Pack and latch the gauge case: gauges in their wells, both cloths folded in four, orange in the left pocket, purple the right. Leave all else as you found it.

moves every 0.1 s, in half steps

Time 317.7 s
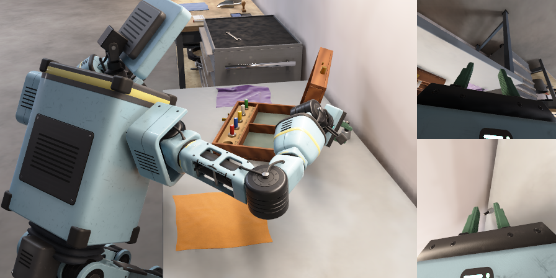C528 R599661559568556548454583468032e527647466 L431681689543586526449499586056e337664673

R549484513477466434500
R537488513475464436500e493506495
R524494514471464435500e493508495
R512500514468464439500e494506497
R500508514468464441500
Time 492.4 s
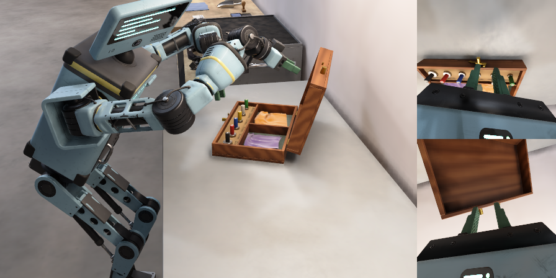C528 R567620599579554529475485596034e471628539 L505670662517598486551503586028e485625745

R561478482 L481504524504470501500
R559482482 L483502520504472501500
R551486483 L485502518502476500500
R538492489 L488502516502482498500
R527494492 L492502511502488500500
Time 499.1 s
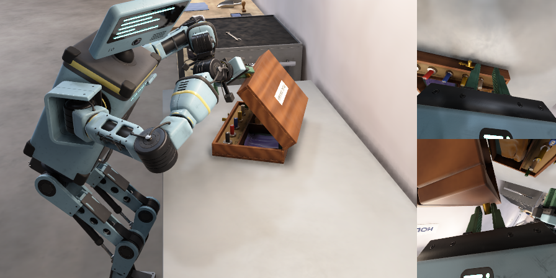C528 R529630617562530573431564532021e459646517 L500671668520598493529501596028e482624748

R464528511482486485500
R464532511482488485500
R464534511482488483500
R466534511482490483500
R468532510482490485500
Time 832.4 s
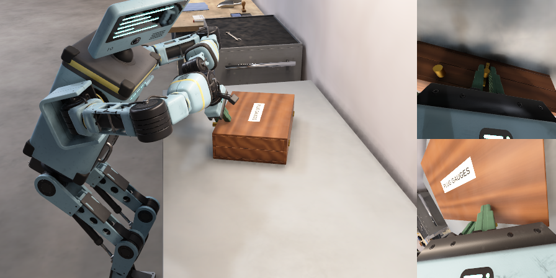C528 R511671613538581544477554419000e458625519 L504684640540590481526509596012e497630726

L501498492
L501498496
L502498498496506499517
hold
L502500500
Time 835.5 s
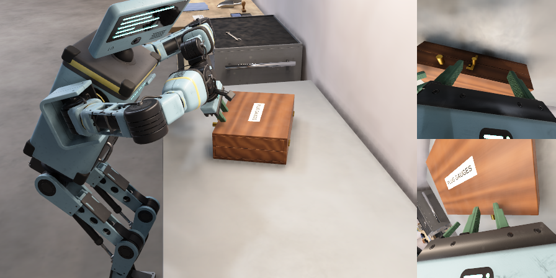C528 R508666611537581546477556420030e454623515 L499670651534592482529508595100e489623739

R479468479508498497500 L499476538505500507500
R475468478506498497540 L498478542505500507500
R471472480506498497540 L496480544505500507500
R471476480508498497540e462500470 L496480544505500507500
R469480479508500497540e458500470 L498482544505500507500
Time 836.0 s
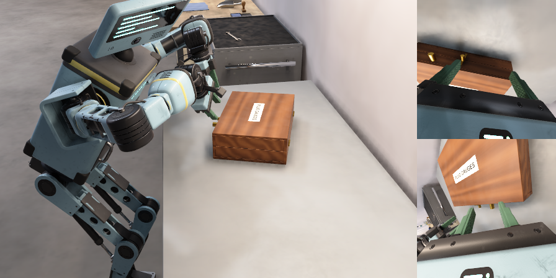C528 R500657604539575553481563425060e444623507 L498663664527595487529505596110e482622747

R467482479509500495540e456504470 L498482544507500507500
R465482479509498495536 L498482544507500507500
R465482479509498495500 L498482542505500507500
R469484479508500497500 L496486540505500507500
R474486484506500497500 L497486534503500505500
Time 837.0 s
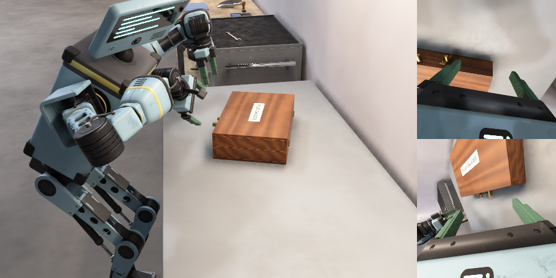C528 R488650596543567561485572432110e428627496 L497657679519598493529502596110e474624757

L500500500
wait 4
L498498498
L496498497
hold
hold
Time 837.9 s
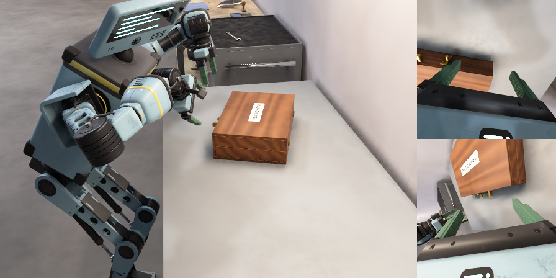C528 R488650596543567561485572432110e428627496 L497656679519598493529502596110e474624756

hold
hold
hold
hold
hold
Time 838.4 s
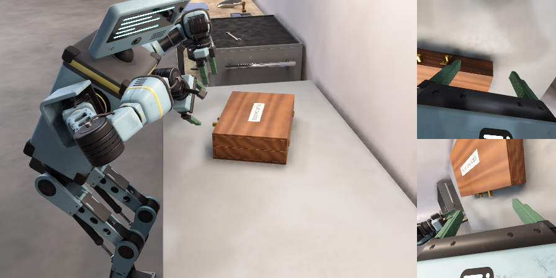C528 R488650596543567561485572432110e428627496 L497656679519598493529502596110e474624756

hold
hold
hold
hold
hold
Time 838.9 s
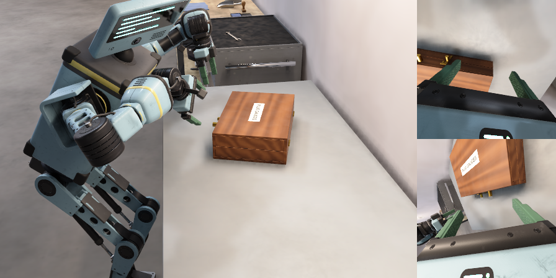C528 R488650596543567561485572432110e428627496 L497656679519598493529502596110e474624756

done
